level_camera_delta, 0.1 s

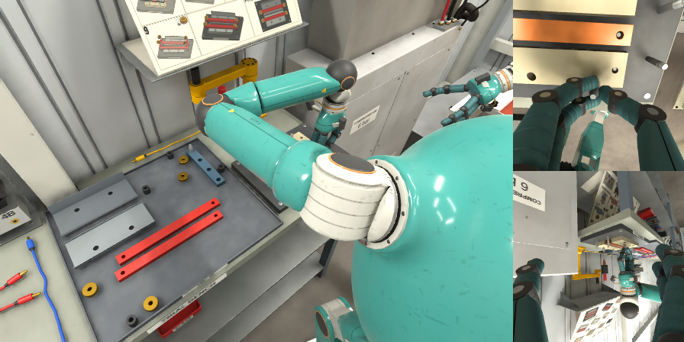R 526 532 728, -83 56 2, -2 0 -100, 126, tips 0 -75 146, 12 74 147, -12 74 147. L 193 605 628, 0 100 0, 78 0 62, 0, tips 0 8 144, 12 -8 146, -12 -4 145. Base. Camera 683, 0 74 67, 100 0 0

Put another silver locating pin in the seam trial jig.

R500500500500500500500t500500500i500500500m500500500 L499500500500500501500t500494497i500507497m500503499
